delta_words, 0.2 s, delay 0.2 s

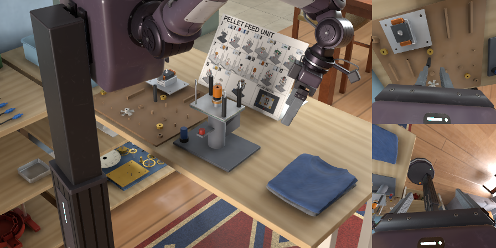R 233 705 1124, -40 92 -5, -24 -16 -96, 110. L -121 1022 1892, 0 100 -1, 46 -1 -89, 30. Base. Camera 1914, -1 55 84, 100 1 0

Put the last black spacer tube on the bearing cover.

R right 0 tipaway 0 L left 17 down 23 away 14 ccw 2 B500500500
